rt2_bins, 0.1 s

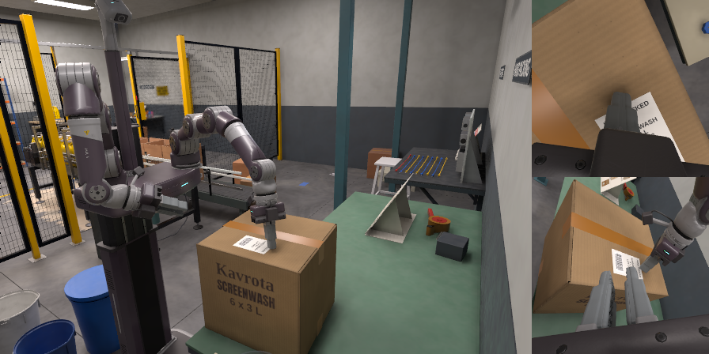R 373 -175 466, 47 77 -42, 67 0 74, 16. L 600 -47 342, 19 -16 -97, -64 -77 0, 0. Base. Camera 1013 -781 806, -48 83 -29, 87 49 -3

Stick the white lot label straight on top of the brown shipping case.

0 128 128 128 128 128 128 211 123 128 128 128 128 128 255 128 128 128
